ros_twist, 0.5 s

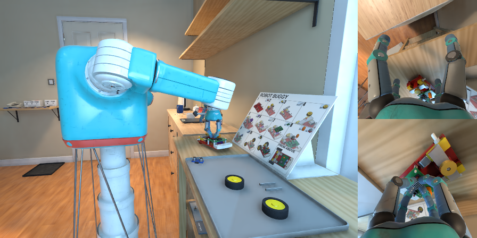R 464 40 873, 1 -3 -100, 98 21 0, 9, tips 0 -11 122, 12 0 122, 0 11 122, -13 0 122. L 551 258 913, 0 0 -100, 96 27 0, 126, tips 0 73 123, 72 0 123, 0 -73 123, -72 0 123. Base. Camera 63 -761 1111, 27 95 -17, 96 -27 -1

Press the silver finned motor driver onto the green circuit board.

right_twist: {linear: {x: 0.002, y: 0.000, z: 0.010}, angular: {x: 0.00, y: 0.00, z: 0.00}}
right_gripper: {position: 0.000}
right_thumb: {thumb_x: 0.000, thumb_y: 0.000, thumb_z: 0.000}
right_index: {index_x: 0.000, index_y: 0.000, index_z: 0.000}
right_middle: {middle_x: 0.000, middle_y: 0.000, middle_z: 0.000}
right_ring: {ring_x: 0.000, ring_y: 0.000, ring_z: 0.000}
left_twist: {linear: {x: 0.000, y: 0.000, z: 0.000}, angular: {x: 0.00, y: 0.00, z: 0.00}}
left_gripper: {position: 0.126}
left_thumb: {thumb_x: 0.000, thumb_y: 0.000, thumb_z: 0.000}
left_index: {index_x: 0.000, index_y: 0.000, index_z: 0.000}
left_middle: {middle_x: 0.000, middle_y: 0.000, middle_z: 0.000}
left_ring: {ring_x: 0.000, ring_y: 0.000, ring_z: 0.000}
cmd_vel: {linear: {x: 0.000, y: 0.000}, angular: {z: 0.000}}
